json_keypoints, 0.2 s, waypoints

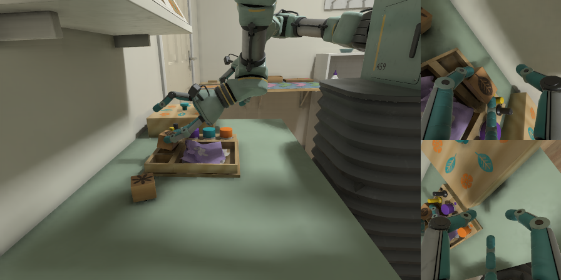R 457 -222 119, 36 13 -93, -87 -31 -38, 60, tips 0 -38 147, 33 19 146, -33 19 146. L 622 7 87, 88 8 -47, 48 -11 87, 82, tips 0 58 147, 39 -21 151, -39 -21 151. Base. Camera 455 566 261, 10 -93 -35, -99 -10 -3
{"right": {"points": [414.3, -237.4, 229.7, 491.8, -209.4, 133.7, 422.1, -234.0, 103.5], "thumb": [0.0, -37.7, 146.6], "index": [33.0, 19.1, 146.4], "middle": [-32.9, 18.7, 146.4]}, "left": {"points": [516.4, -3.2, 143.8, 646.1, 1.1, 131.2, 597.1, 12.1, 42.5], "thumb": [0.0, 58.3, 146.8], "index": [38.8, -21.1, 151.0], "middle": [-39.3, -20.8, 151.0]}, "base": [0.0, 0.0, 0.000]}

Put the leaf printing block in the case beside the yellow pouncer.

{"right": {"points": [414.1, -237.6, 229.6, 491.6, -209.5, 133.7, 421.9, -234.1, 103.4], "thumb": [0.0, -37.8, 146.5], "index": [33.2, 19.1, 146.3], "middle": [-33.3, 18.8, 146.3]}, "left": {"points": [515.4, -5.6, 144.3, 641.1, -0.7, 122.7, 597.9, 7.7, 47.9], "index": [31.4, -19.7, 150.5], "middle": [-31.9, -19.5, 150.5]}, "base": [0.0, -0.1, 0.000]}
